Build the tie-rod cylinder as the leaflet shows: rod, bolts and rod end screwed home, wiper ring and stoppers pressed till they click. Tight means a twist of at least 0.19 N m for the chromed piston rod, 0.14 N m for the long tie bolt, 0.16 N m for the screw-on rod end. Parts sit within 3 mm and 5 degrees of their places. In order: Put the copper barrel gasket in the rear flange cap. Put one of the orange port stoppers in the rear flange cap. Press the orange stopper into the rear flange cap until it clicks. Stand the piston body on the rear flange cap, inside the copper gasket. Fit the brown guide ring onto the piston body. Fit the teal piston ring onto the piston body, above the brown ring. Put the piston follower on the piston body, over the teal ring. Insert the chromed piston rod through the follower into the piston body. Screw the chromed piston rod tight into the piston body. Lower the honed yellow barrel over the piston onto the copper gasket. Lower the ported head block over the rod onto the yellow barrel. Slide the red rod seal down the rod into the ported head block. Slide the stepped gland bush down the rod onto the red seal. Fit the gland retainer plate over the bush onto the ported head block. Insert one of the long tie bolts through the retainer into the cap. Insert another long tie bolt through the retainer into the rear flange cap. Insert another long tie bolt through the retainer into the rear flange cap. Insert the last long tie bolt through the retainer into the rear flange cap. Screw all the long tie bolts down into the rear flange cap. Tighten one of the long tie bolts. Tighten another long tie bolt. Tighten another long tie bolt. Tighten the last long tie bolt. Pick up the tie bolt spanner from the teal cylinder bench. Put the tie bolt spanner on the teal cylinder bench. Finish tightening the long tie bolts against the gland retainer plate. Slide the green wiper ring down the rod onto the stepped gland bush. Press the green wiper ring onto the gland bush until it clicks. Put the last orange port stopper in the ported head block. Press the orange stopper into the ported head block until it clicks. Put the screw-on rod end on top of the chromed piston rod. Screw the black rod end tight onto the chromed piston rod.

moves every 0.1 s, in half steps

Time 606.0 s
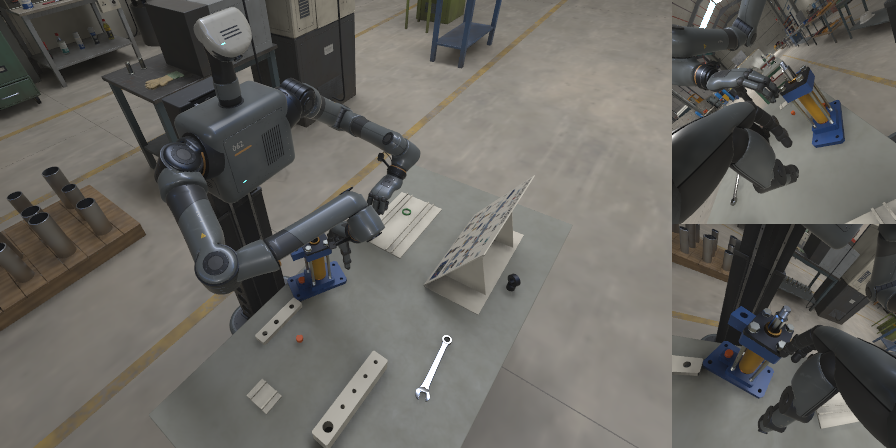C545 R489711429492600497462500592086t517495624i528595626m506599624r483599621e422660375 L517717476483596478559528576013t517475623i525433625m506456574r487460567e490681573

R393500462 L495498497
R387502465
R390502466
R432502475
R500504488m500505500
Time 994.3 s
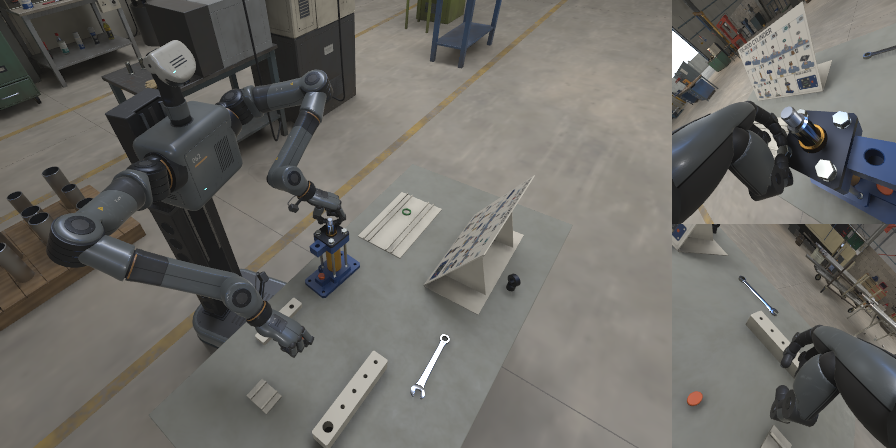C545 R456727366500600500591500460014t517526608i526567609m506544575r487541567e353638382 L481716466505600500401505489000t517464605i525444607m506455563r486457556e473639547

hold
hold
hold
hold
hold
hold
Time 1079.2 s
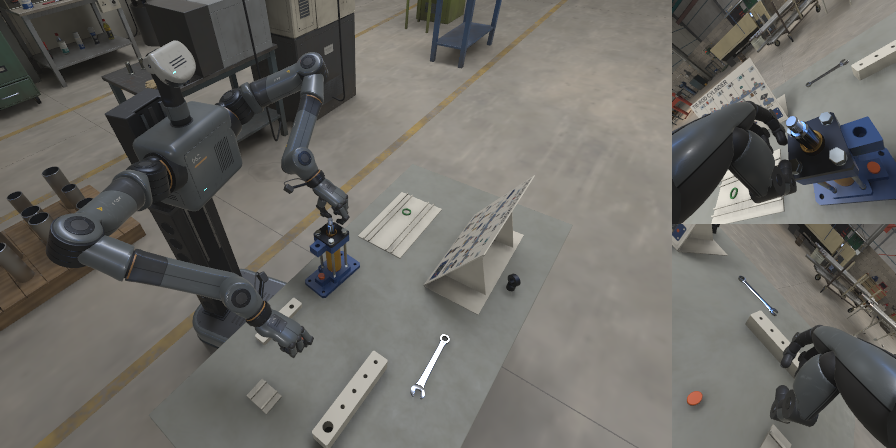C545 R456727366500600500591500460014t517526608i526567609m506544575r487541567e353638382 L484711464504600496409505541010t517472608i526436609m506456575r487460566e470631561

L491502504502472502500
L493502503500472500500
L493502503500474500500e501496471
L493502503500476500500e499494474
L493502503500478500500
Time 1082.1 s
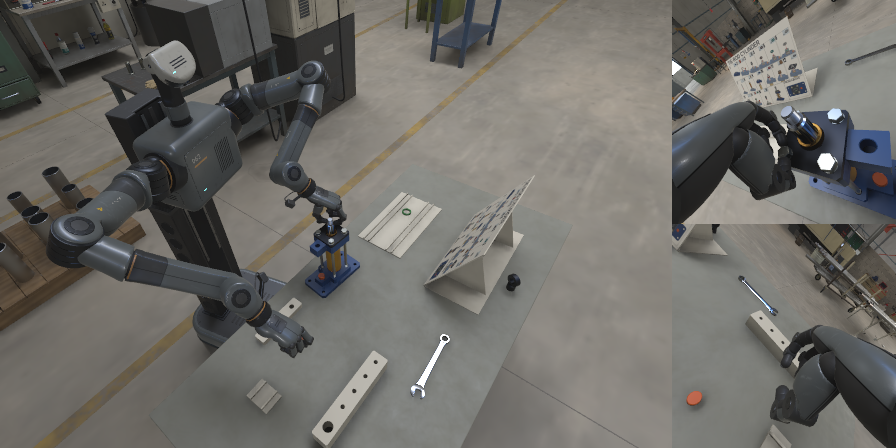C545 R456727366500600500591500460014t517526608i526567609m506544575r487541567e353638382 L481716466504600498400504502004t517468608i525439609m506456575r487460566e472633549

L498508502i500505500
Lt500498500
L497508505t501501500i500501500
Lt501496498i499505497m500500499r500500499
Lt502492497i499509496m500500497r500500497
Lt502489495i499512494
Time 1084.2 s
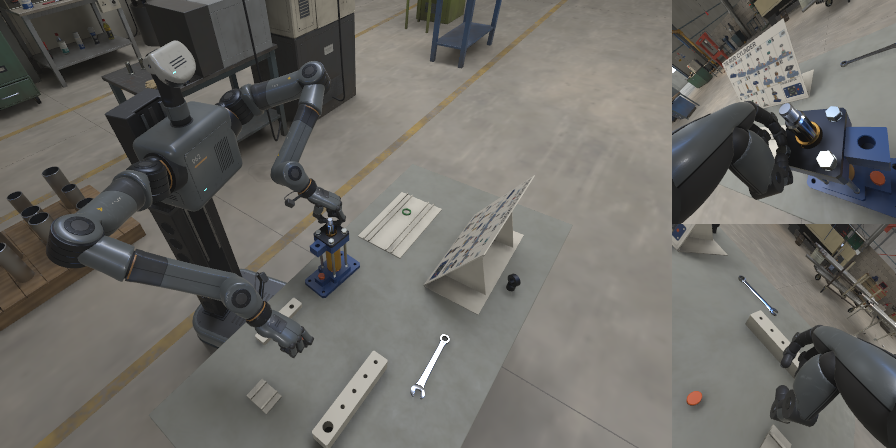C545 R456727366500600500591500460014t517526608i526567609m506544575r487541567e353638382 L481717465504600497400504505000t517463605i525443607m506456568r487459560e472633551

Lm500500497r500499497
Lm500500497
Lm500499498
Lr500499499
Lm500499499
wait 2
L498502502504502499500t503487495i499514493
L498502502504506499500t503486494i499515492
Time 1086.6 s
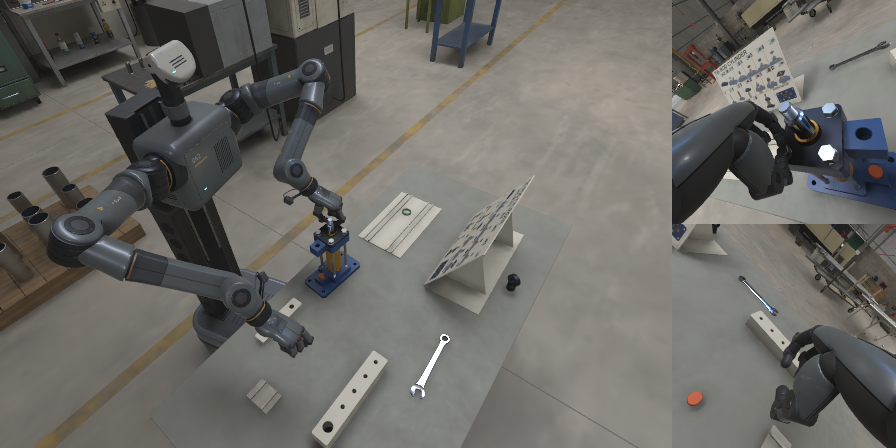C545 R456727366500600500591500460014t517526608i526567609m506544575r487541567e353638382 L481717466503600496401504515000t517463605i525443607m506455563r486457557e472633553

hold
L498502500504506497500
L498502500504508497500
hold
hold
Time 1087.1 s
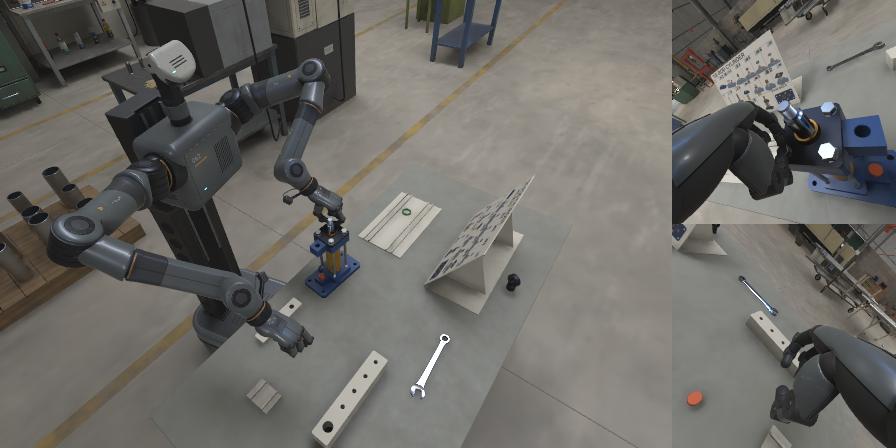C545 R456727366500600500591500460014t517526608i526567609m506544575r487541567e353638382 L481717466504600497402504518000t517463605i525443607m506455563r486457557e472632554

L498502500502506500500
L498502498502508498500
L498502498502506498500
hold
hold
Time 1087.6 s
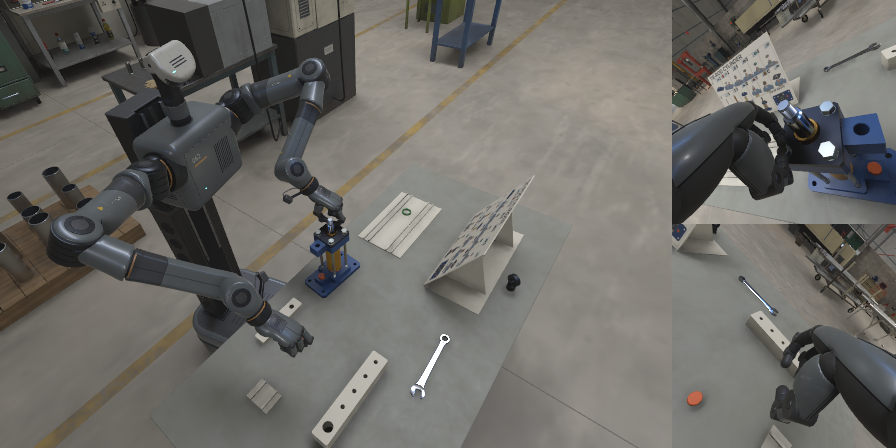C545 R456727366500600500591500460014t517526608i526567609m506544575r487541567e353638382 L481717466503600497402504521000t517463605i525443607m506455563r486457557e472633555

L498502498502506498500
L498502498502508498500
hold
hold
hold
L498502498502506498500t503485493
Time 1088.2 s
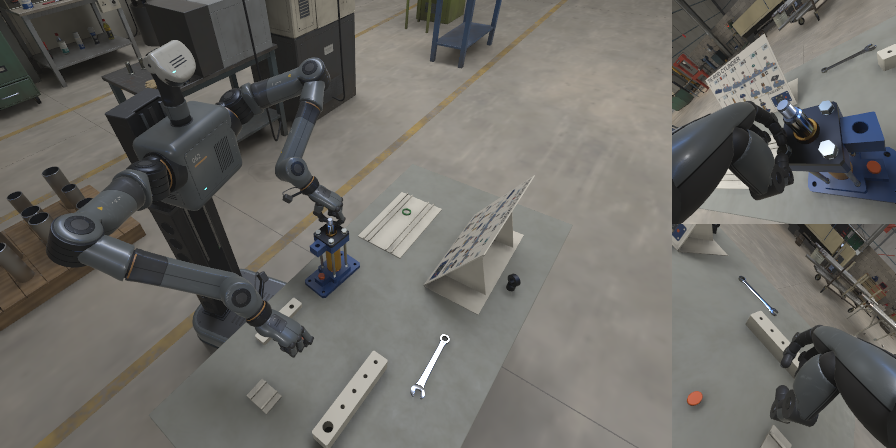C545 R456727366500600500591500460014t517526608i526567609m506544575r487541567e353638382 L481717466503600497403504523000t517464605i525443607m506455563r486457557e472633555

L498502498502508498500t503484493i499516491
hold
hold
hold
L497502496502506498500
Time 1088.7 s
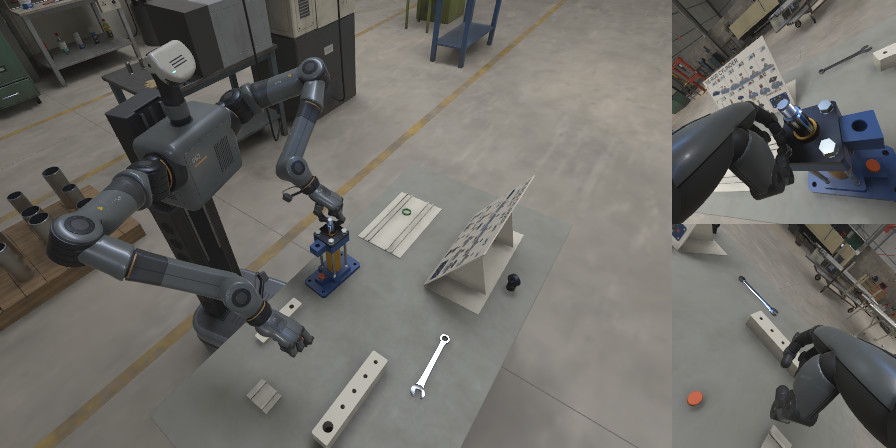C545 R456727366500600500591500460014t517526608i526567609m506544575r487541567e353638382 L481717466503600496403504526000t518464605i525443607m506455563r486457557e472633556

L497502496502508498500
hold
hold
L495502497504506497500
L495502495504508497500
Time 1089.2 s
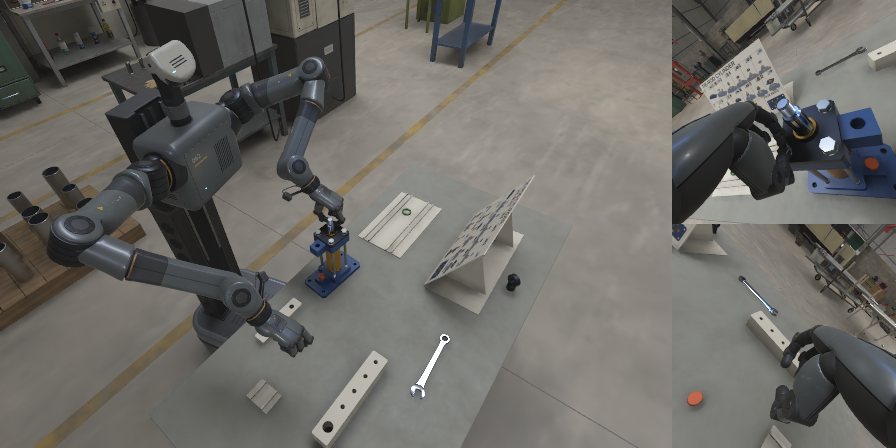C545 R456727366500600500591500460014t517526608i526567609m506544575r487541567e353638382 L481717466503600496405504530000t518464605i525443607m506455563r486457557e472633557

hold
hold
L497502496502506498500
L497502496502508498500
hold
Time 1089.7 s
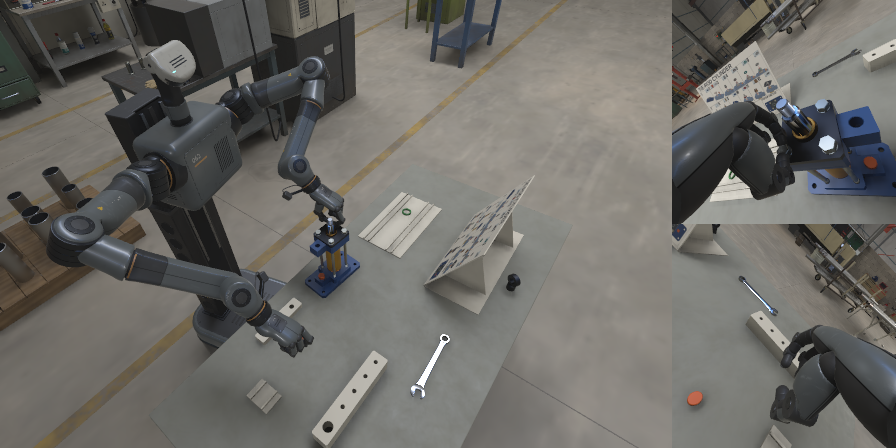C545 R456727366500600500591500460014t517526608i526567609m506544575r487541567e353638382 L481717466503600496406504533000t519464605i525443607m506455563r486457557e472633558

hold
hold
hold
L495502495504506497500
L495502495504508497500
hold
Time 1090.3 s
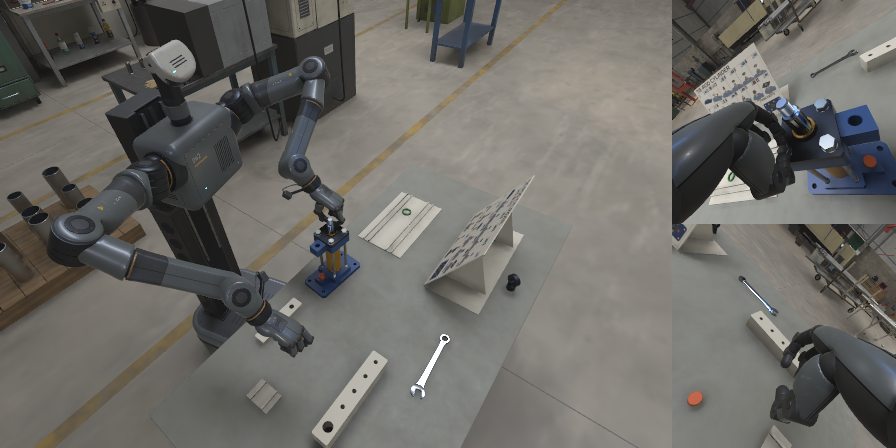C545 R456727366500600500591500460014t517526608i526567609m506544575r487541567e353638382 L481717466502600496406504535000t519464605i525443607m506455563r486457557e472633559

hold
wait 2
L495502495504506497500t502483492
L495502495504508497500i499517490
hold
hold
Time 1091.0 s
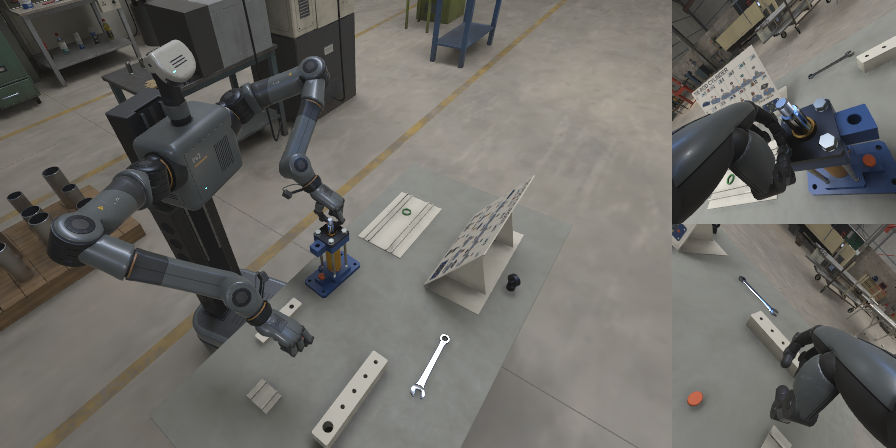C545 R456727366500600500591500460014t517526608i526567609m506544575r487541567e353638382 L481717466502600496407504537000t519464605i525443607m506455563r486457557e471633560

hold
L495502495504504497500
L495502495504506497500
L495502495504506497500
hold
L495502495
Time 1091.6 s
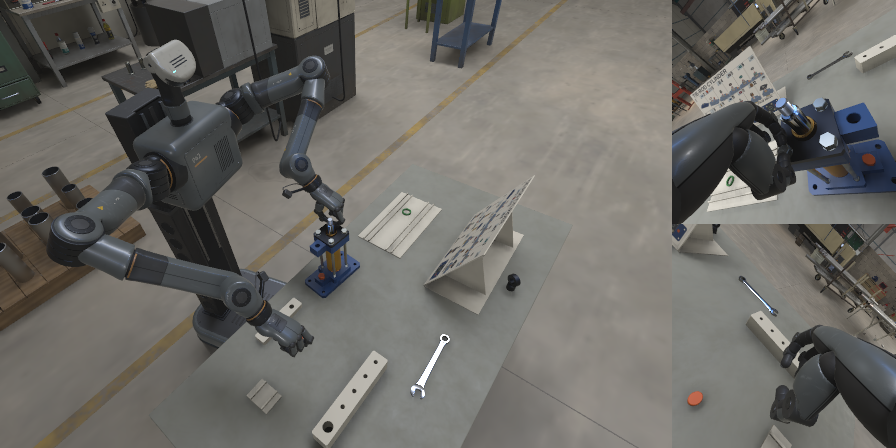C545 R456727366500600500591500460014t517526608i526567609m506544575r487541567e353638382 L481717466502600496408504538000t520464605i525443607m506455563r486457557e471633560

hold
hold
L493502493504506497500i499516491
L488504490503506495500t505487495i499516491
L486506492503506495500t504492498i499517489
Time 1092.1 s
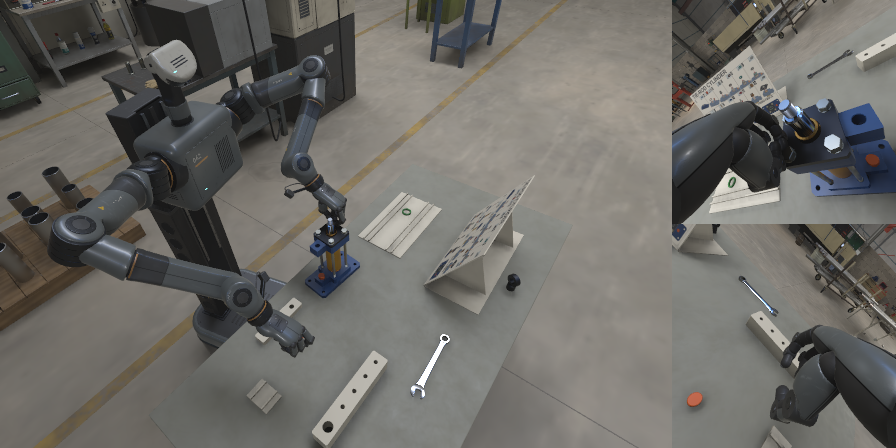C545 R456727366500600500591500460014t517526608i526567609m506544575r487541567e353638382 L483716466502600497408503539000t517448597i524448607m506455563r486457557e471632560

Lt503496502i499517489
Lt503497502i499517488
Lt502499504i499516490
Lt501507507i499508496m500500501
L478506492t501514509i500499501m500501503r500501502
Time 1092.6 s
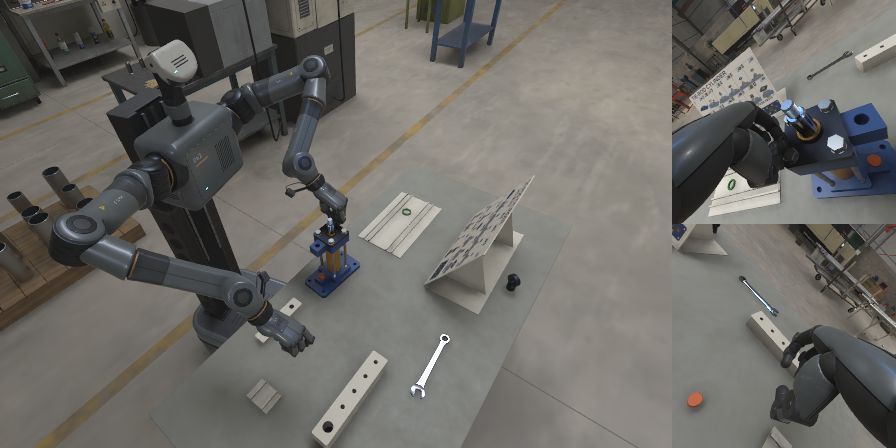C545 R457727366500600500591500460014t517526608i526567609m506544575r487541567e353638382 L484716466502600497408504540000t514446601i524451608m506455563r486457557e471632561

Lm500502504r500501503
Lm500501504r500501503
Lt507484490i498522484
L489504494t506485492i498520486r500500501
L495500495t504501499i499507494m500500504r500501504e497492496
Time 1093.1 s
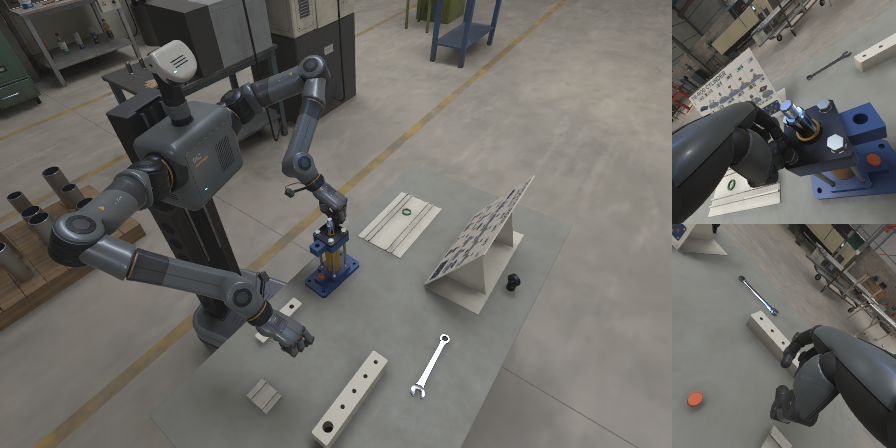C545 R456727366500600500591500460014t517526608i526567609m506544575r487541567e353638382 L484716466502600497409503540000t516442599i524455606m506453566r487459560e471632561

L489488498t500523508i501487501m500501507r500501505
L479472498t501529509i502479505m500503508r500501505
R493494503 L480474500500494498500t499522506r500500504
L487480498500482500500t502513503
R506504501 L500488498502474500500t502505500r500500501
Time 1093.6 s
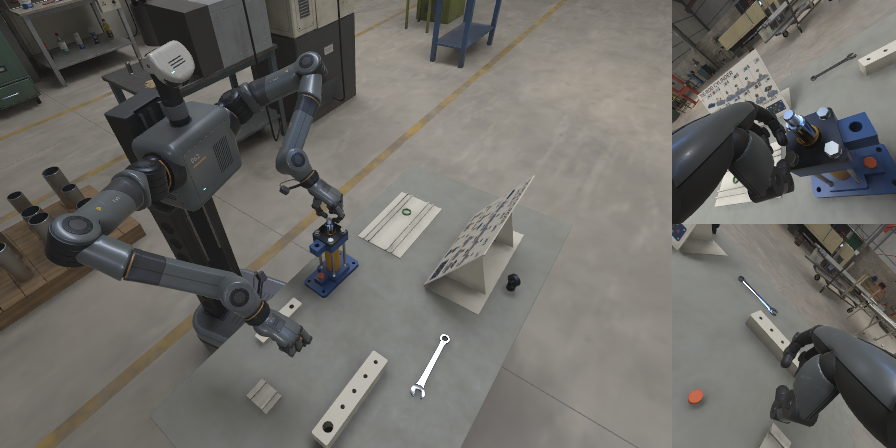C545 R455727366500600500591500459014t517526608i526567609m506544575r487541567e353638382 L480711466503600497406504533009t515471608i525436609m506456575r487460567e470630560

L502496498502474502500i500499500
L498498500500474500500
L496496501500472500500e501494471
R498498500 L496498501500480500500
hold
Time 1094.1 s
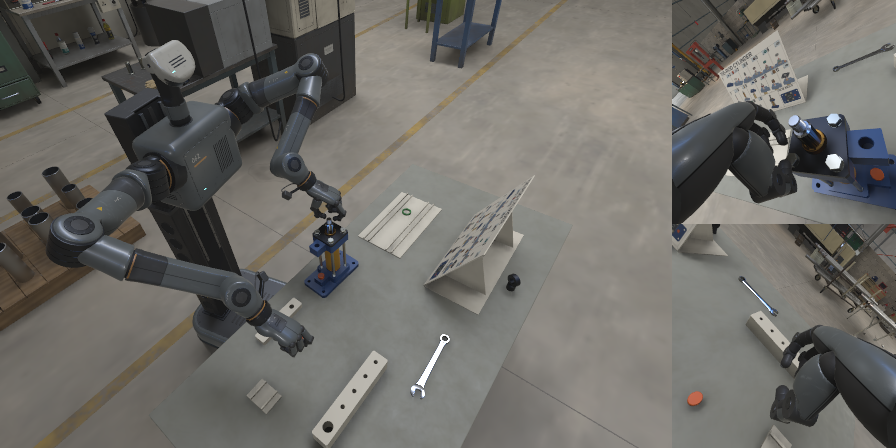C545 R456727366500600500591500460014t517526608i526567609m506544575r487541567e353638382 L480711466503600498401503512010t517472607i526435609m506456575r487460567e471628553

L502502500
R500500500
R498498500 L500500500
hold
L500496502500498500500t500503500i500496500
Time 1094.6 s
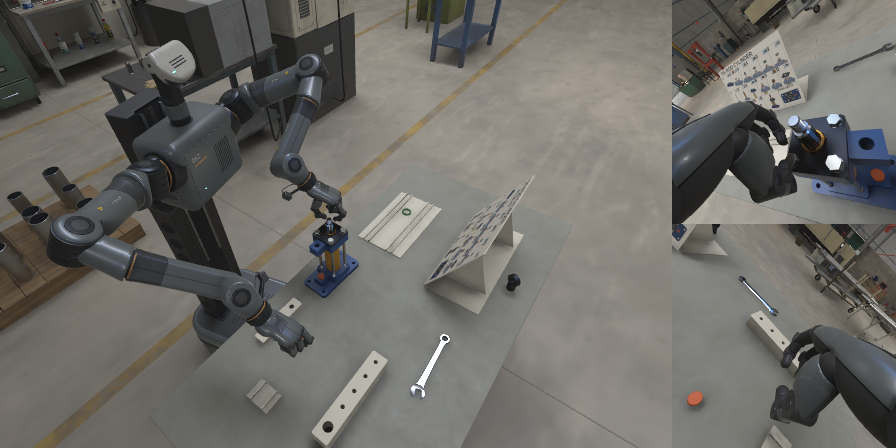C545 R456727366500600500591500460014t517526608i526567609m506544575r487541567e353638382 L480711466503600498401503512010t517472607i526435609m506456575r487460567e471629553

L507482513496496501500t500509502i501491500
R500500500 L516476531494494501500t500509501i501491500
L528500558492492502500t500507500
L540530578492490502500e493514579
L547544583492490502500e491524579
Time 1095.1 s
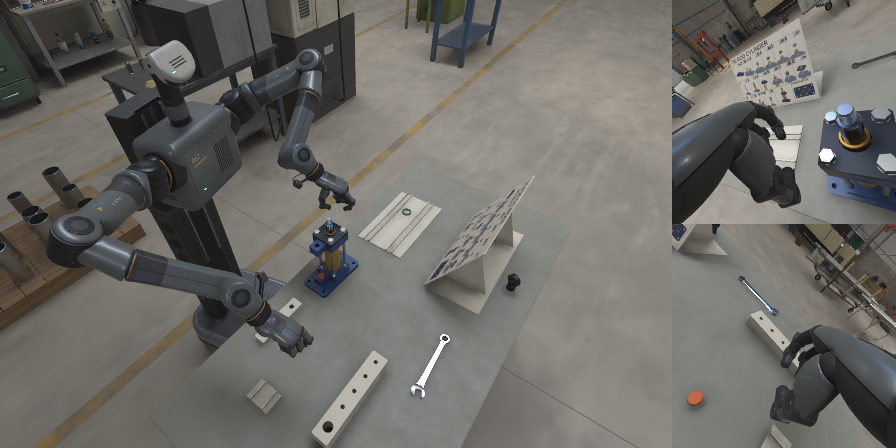C545 R456727366500600500591500460014t517526608i526567609m506544575r487541567e353638382 L486711477503600493400503506024t517482608i526426609m506456575r487460567e469629566

L550546580492490502500e487526580
L554548577490490502500e483528571
L555548573490490502500e482528563
L559546572492490502500e480526557
L564548569492488502500e482524546
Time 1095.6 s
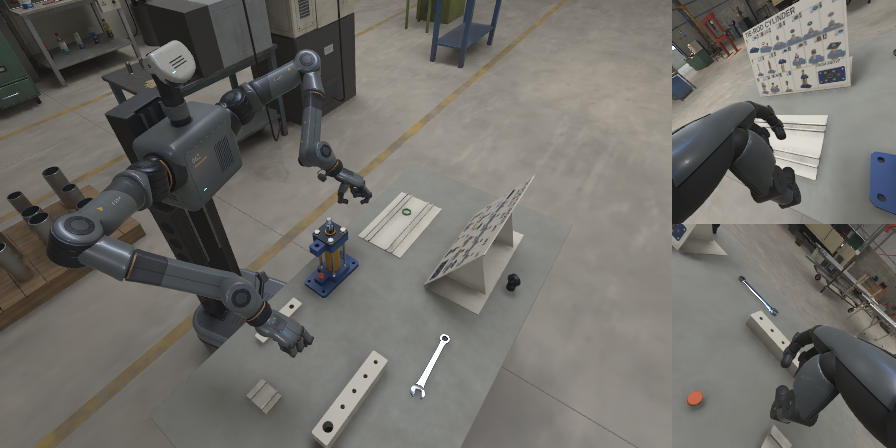C545 R456727366500600500591500460014t517526608i526567609m506544575r487541567e353638382 L502725499502599484400501495025t517482608i526426609m506456575r487460567e464637585

R500500500 L569548564490488500500e485524540
L571548560490490500500e489522529
L571546553492490500500
L575546551492490500500
L580546546490490500500
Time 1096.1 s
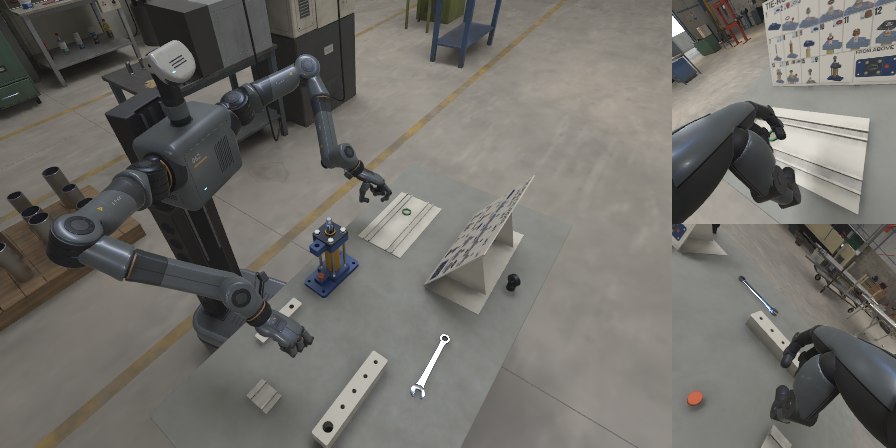C545 R456727366500600500591500460014t517526608i526567609m506544575r487541567e353638382 L520737513503597477401500486025t517482608i526426609m506456575r487460567e462643592

L582546543490490500500
L585544537492490500500
L585544530492490500500e519530474
L587544526492488500500e521534470
L584540522492490500500e520542468
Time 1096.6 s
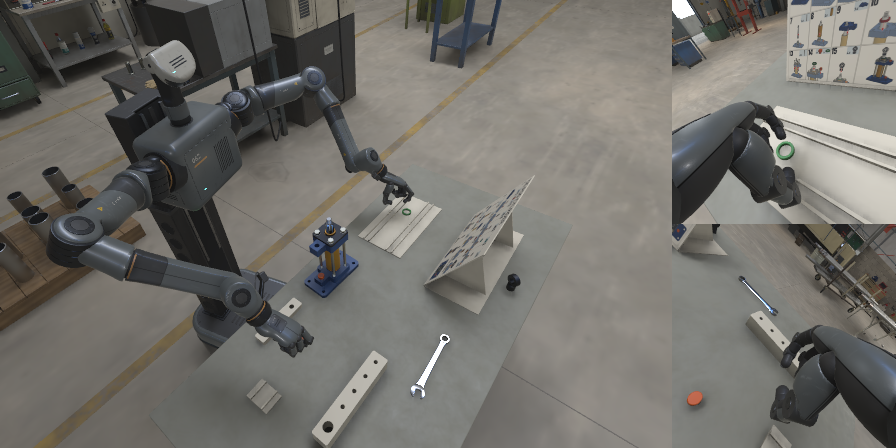C545 R456727366500600500591500460014t517526608i526567609m506544575r487541567e353638382 L545750523505595469403497476025t517482608i526426609m506456575r487460567e466652587

L568532515491492498500e517536470
L549522509493494497500
L523510504498496498500
L506500499
hold
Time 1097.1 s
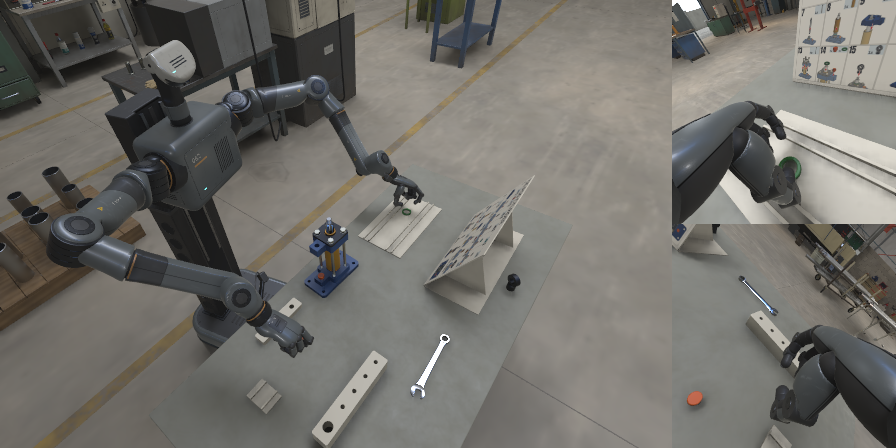C545 R456727366500600500591500460014t517526608i526567609m506544575r487541567e353638382 L554754525507594466404497472025t517482608i526426609m506456575r487460567e469657582

hold
L498512500
L496524503
L494530503
L496526503
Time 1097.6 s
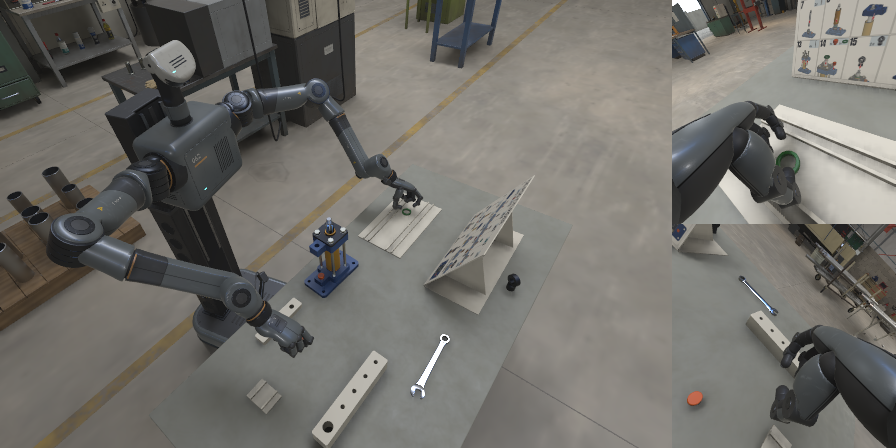C545 R456727366500600500591500460014t517526608i526567609m506544575r487541567e353638382 L553760526507594466404497472025t517482608i526426609m506456575r487460567e469661581

L496524503
L500520500
L500518500
L500514500
L500510500
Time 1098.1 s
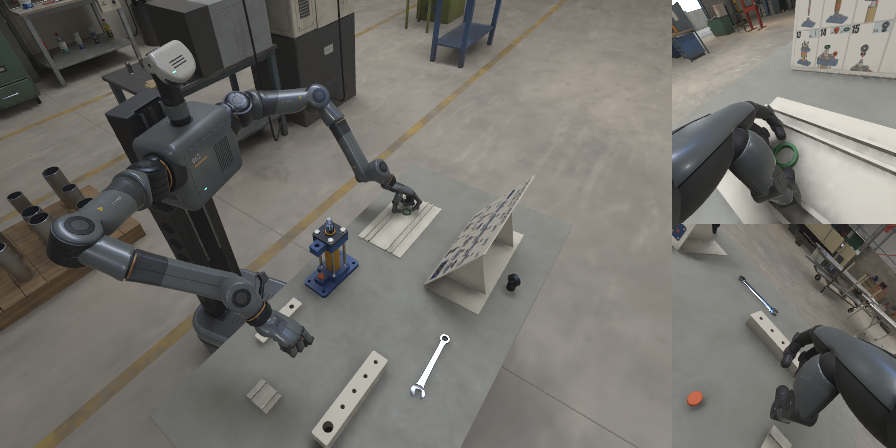C545 R456727366500600500591500460014t517526608i526567609m506544575r487541567e353638382 L553764526507594466404497472025t517482608i526426609m506456575r487460567e469665581

hold
L500502500
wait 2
Lt500495500i500505500
hold
Li500505500
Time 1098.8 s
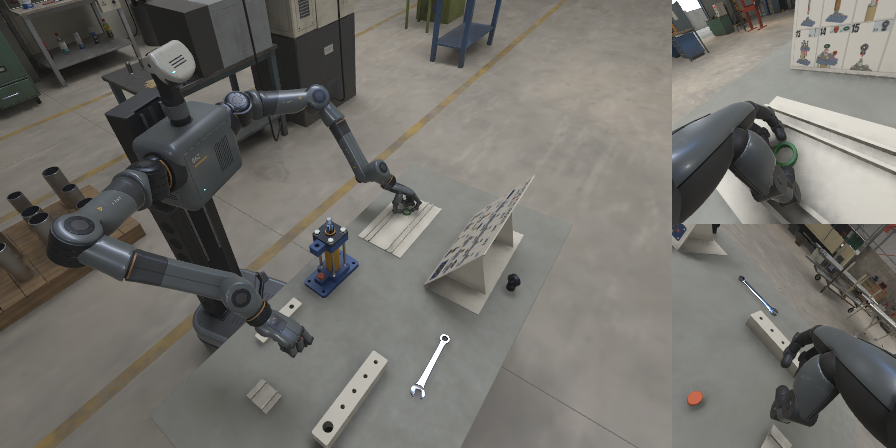C545 R456727366500600500591500460014t517526608i526567609m506544575r487541567e353638382 L553765526507594466404497472020t518480608i526429609m506456575r487460567e469666580

Lt499497500i499505500
Li499505500
Lt500502500i500501500
Lt500498499i500504498m500500499r500500499
Lt501493498i500508496m500500497r500500497
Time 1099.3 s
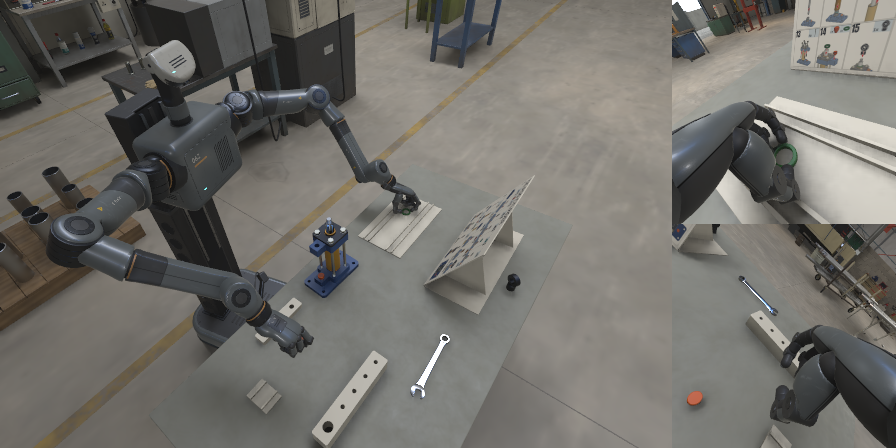C545 R456727366500600500591500460014t517526608i526567609m506544575r487541567e353638382 L553765526507594466404497472018t518479608i526432610m506456575r487460566e469666580

Lt500490497i499510495
Lm500500497r500500497
Lt501489496i499513494m500500497r500500497
Lm500500497r500500497
Lm500500497r500500497
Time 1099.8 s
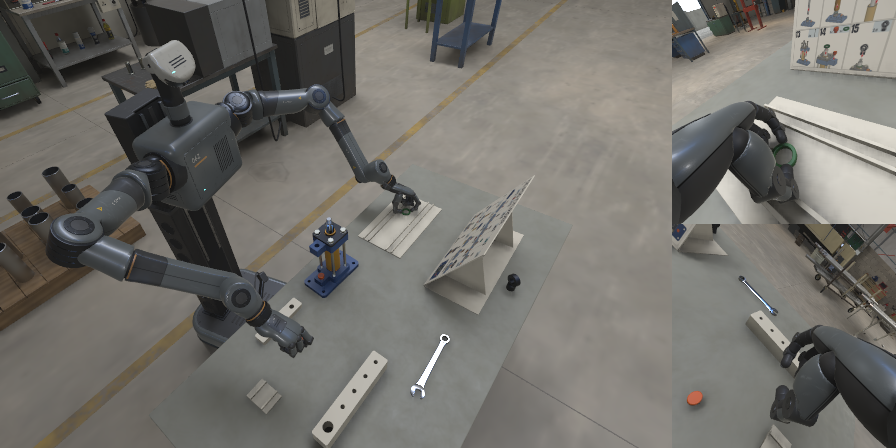C545 R456727366500600500591500460014t517526608i526567609m506544575r487541567e353638382 L553765526507594466404497472017t517478608i526432610m506456570r487460562e469666580

hold
Lm500500497r500499497
hold
hold
L500496502m500500497r500499498
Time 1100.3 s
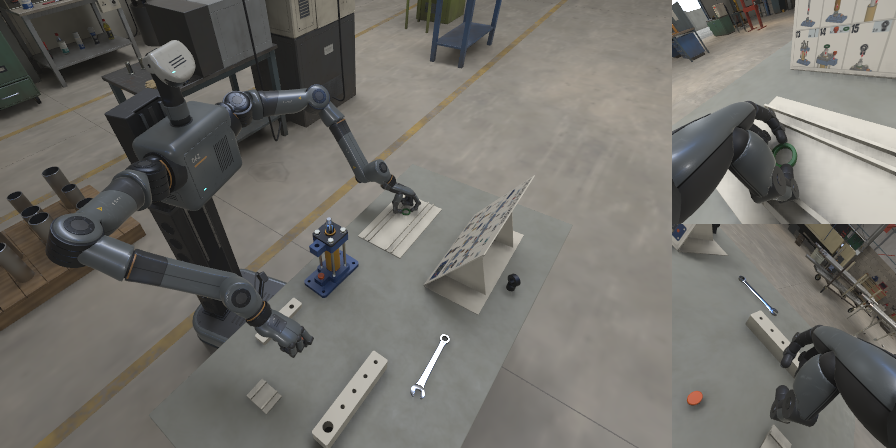C545 R456727366500600500591500460014t517526608i526567609m506544575r487541567e353638382 L553765526507594466404497472017t517478608i526432610m506456566r487459558e469666580

L500492502
L500482500t502491497i499511495m500499498r500499499
L500476498t502494498i499508497m500499499
L500474500t502495498i499507497
L498480500
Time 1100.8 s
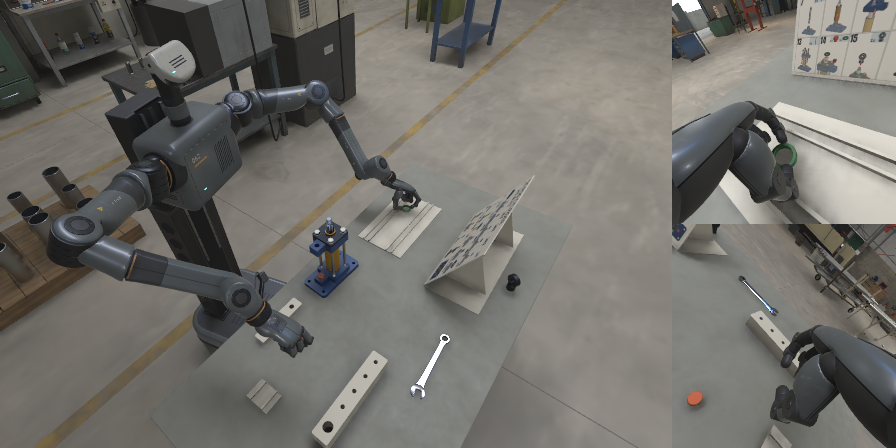C545 R456727366500600500591500460014t517526608i526567609m506544575r487541567e353638382 L553760526507594466404498472018t517478608i526432610m506455563r486457556e469662582

L500488502
L500496500
hold
hold
L500474500500506500500e502474502
L500444498500512500500
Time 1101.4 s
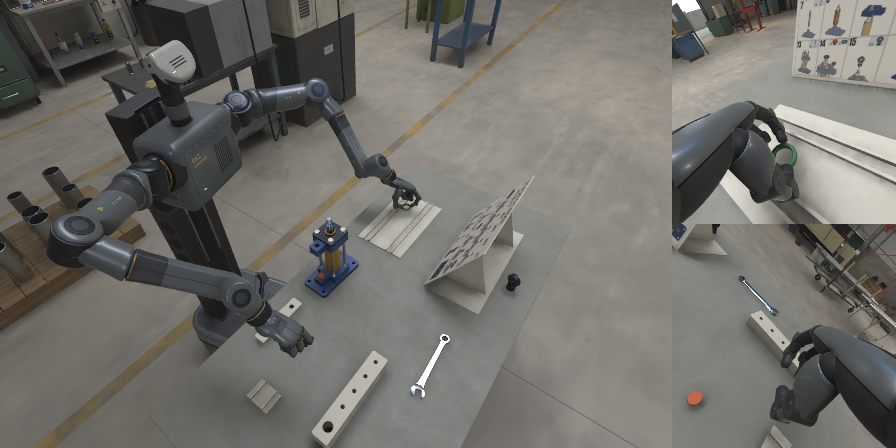C545 R456727366500600500591500460014t517526608i526567609m506544575r487541567e353638382 L553757526507594466403497474018t517478608i526432610m506455563r486457557e469659582

L495418495500516500500
L488406488500522502500
L480402479500524502500t502495498
L472406471500526502500t502493498i499509497
L462414463502526502500t502492497i499510496e477448519
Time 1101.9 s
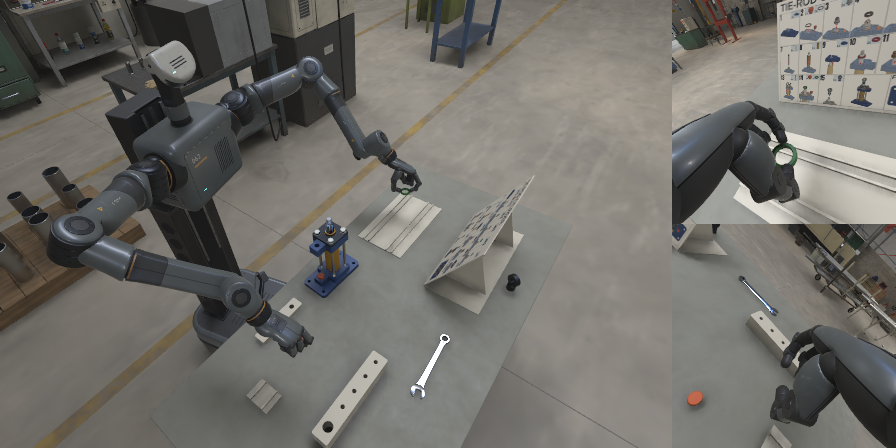C545 R456727366500600500591500460014t517526608i526567609m506544575r487541567e353638382 L549732522499594465400497494018t518478608i526432610m506455563r486457557e464641587

L453420456502526502500t501491497i499511495e478462521
L445432448500526502500t501490496i499512494e480464514
L440442442500526502500t502489496i499513494e487468505
L435454437502524502500e490472500
L432462434502522500500e493476495
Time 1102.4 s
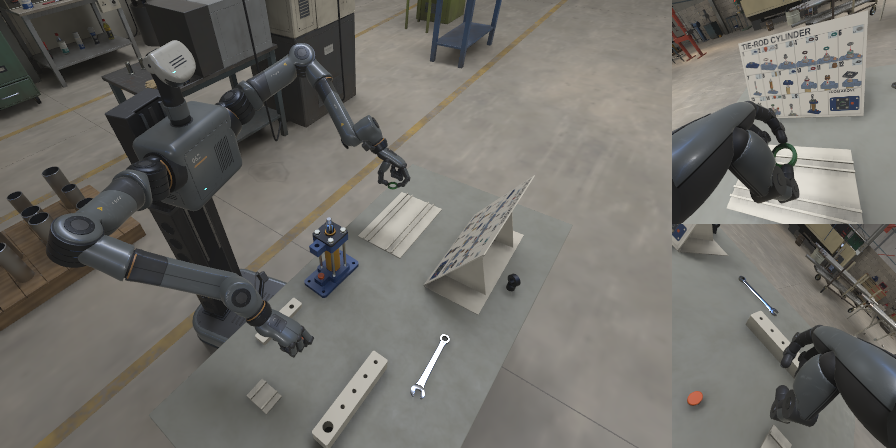C545 R456727366500600500591500460014t517526608i526567609m506544575r487541567e353638382 L533715507491594467402496517018t517478608i526432610m506455563r486457557e459632590

L430466432500522500500t502490497i499511495
L430468432500522502500t502489496i499512494
L430470432500522502500t502490497i499511495
L429472430500522502500t502492497i499510495
L429472430500522502500t501495498i499507497e505478475
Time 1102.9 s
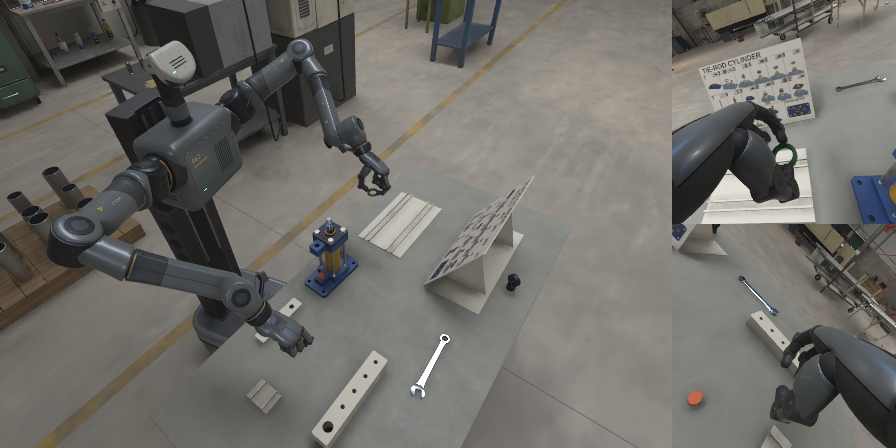C545 R456727366500600500591500460014t517526608i526567609m506544575r487541567e353638382 L514706488484594471407496537018t517478608i526432610m506455563r486457557e460628587

L429470430500520500500e506476470
L427470431500520500500e508478468
L428470433500522500500e507478464
L430470432500522502500t501493497i499508496
L427470431500522502500t501494498i499507497
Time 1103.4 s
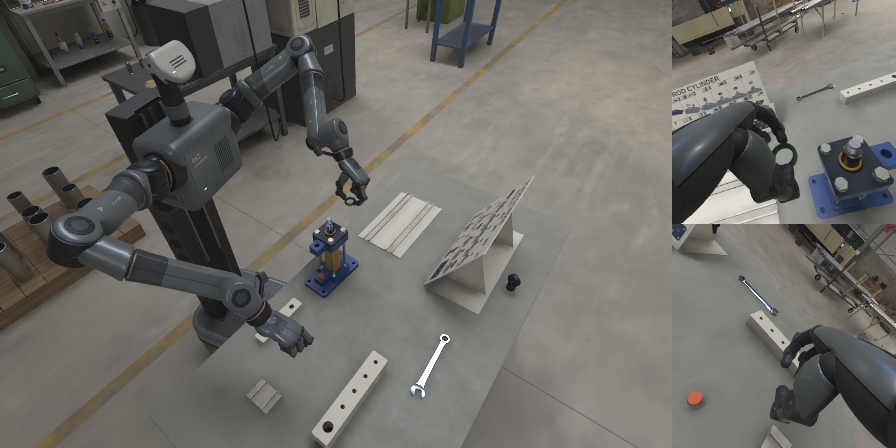C545 R456727366500600500591500460014t517526608i526567609m506544575r487541567e353638382 L497699471479594474415496553018t518478608i526432610m506455563r486457557e462621578

L427472431500522500500t501495498
L432476436500520500500t502495498
L450498453500518500500e506488458
L472520473500516500500
L490520490t501494497i499508496
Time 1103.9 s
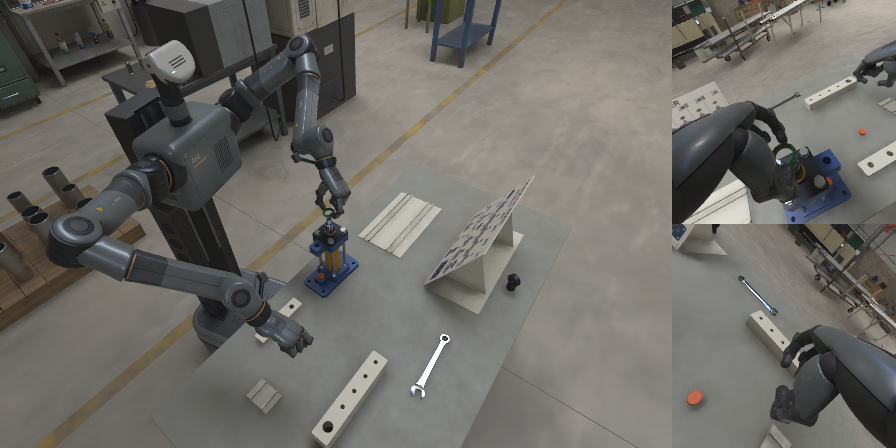C545 R456727366500600500591500460014t517526608i526567609m506544575r487541567e353638382 L480696455474595480428495569018t518478608i526432610m506455563r486457557e464618567

Lt500495498i499507497
hold
Lt501495498
hold
L500508500
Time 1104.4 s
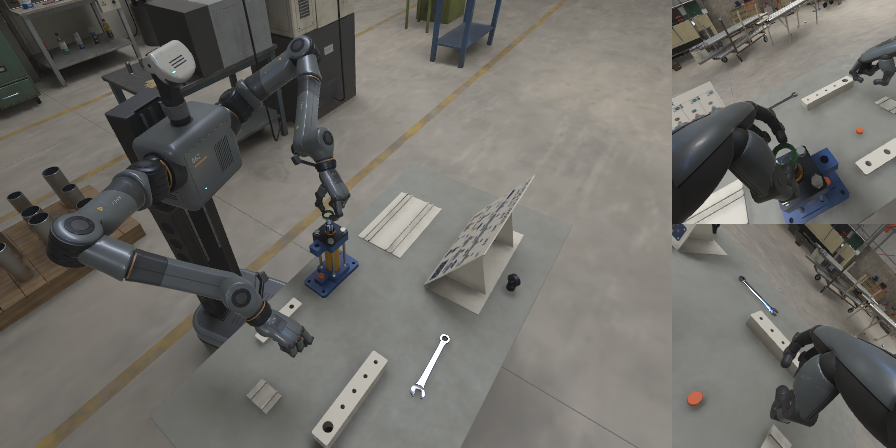C545 R456727366500600500591500460014t517526608i526567609m506544575r487541567e353638382 L479697455474594480428495570018t518478608i526432610m506455563r486457557e464619567

L500516502
L500516502
L500514500
L500516500
L500520500
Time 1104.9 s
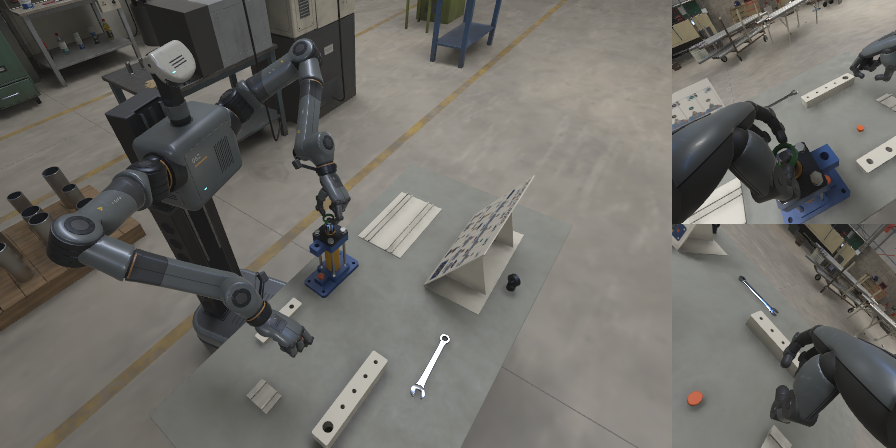C545 R456727366500600500591500460014t517526608i526567609m506544575r487541567e353638382 L480701455474594480428495570018t518478608i526432610m506455563r486457557e466621566

L500520500
L500518500
L500512500
L500508500
hold
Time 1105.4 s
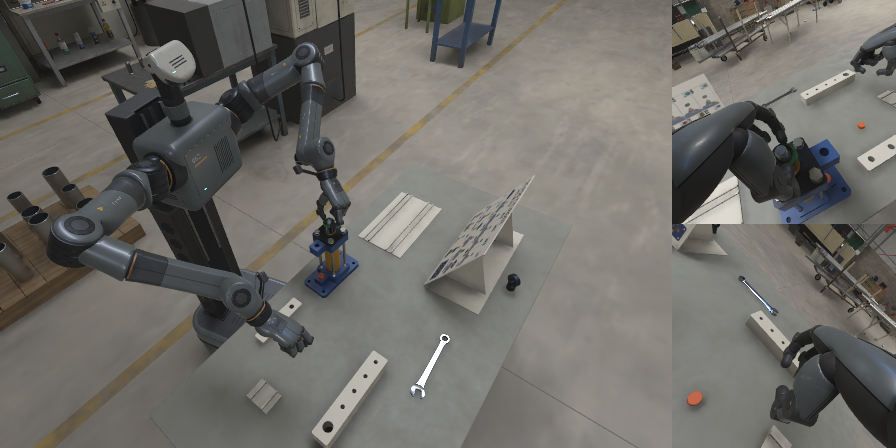C545 R456727366500600500591500460014t517526608i526567609m506544575r487541567e353638382 L480705455474594480428495570018t518478608i526432610m506455563r486457557e467624566

hold
L500510502498500502500
L500520502495500505500
L501528504493500505500
L501534504493500505500t499494498i499507497
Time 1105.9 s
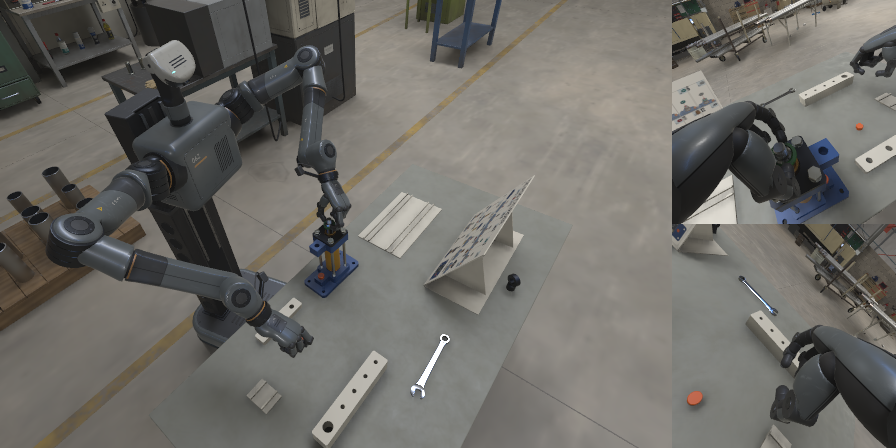C545 R456727366500600500591500460014t517526608i526567609m506544575r487541567e353638382 L480708454472593476429496570018t519478608i526432609m506455563r486457557e468628567

L501536504495500505500i499509497
L502526502494500503500t499493498i499509497
L503518504t500492498i499509497
L503510506498498500500t501491498i499510496
Lt502488496i499515493
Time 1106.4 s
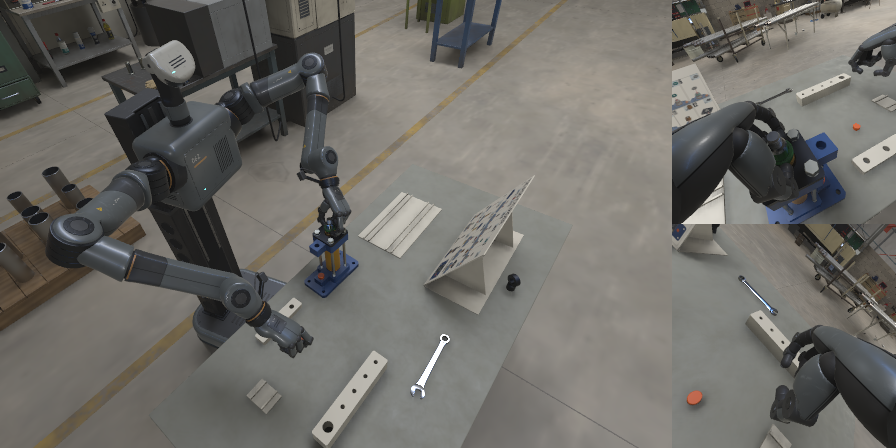C545 R455727366500600500591500459014t517526608i526567609m506544575r487541567e353638382 L479713454469591473429497570016t517476608i526432610m506455563r486457557e470634569

R502500502 L505506505t501489496i499514494
hold
hold
L505502505
L505498505t500492498i499511495m500501503r500501502
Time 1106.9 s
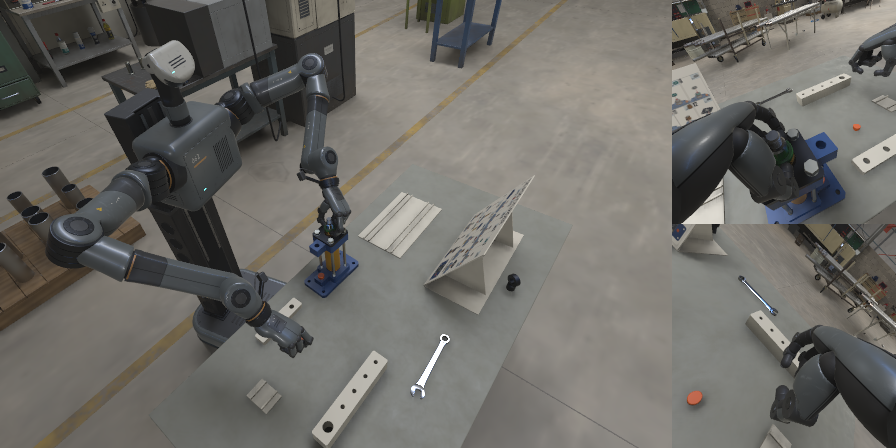C545 R456727366500600500591500459014t517526608i526567609m506544575r487541567e353638382 L479713454469591473429497570017t517477608i526431610m506455563r486457557e470634569

L505496505t500498499i500503497m500503505r500502506e496488501
L505494505500500502500t500502500i500498499m500500508r500501506
L505492505503500504500m500500511r500501506
L507488503503500506500m500499510r500501505
R500500500 L504488499503500504500i500500499m500500506
